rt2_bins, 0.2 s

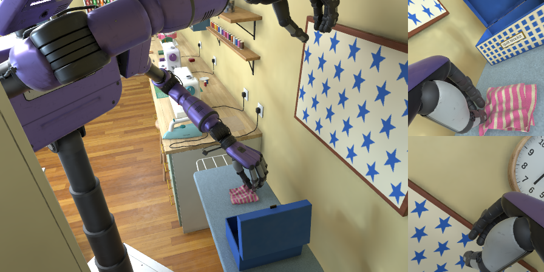R 789 507 1717, 37 37 -85, 60 60 53, 31, tips 26 54 218, 37 110 219, 7 110 219, -22 111 213, -48 114 191. L 594 545 913, 32 -4 -95, -92 21 -32, 6, tips 26 -66 217, 37 -98 220, 7 -98 219, -22 -99 213, -48 -102 191. Camera 1003 -496 1944, -47 70 -54, 85 52 -6

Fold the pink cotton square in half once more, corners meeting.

0 128 128 128 128 128 128 208 128 128 128 128 128 128 128 128 128 128 128 128 128 128 128 132 124 129 128 128 128 245 128 128 128 128 128 128 128 128 128 128 128 128 128 128 128
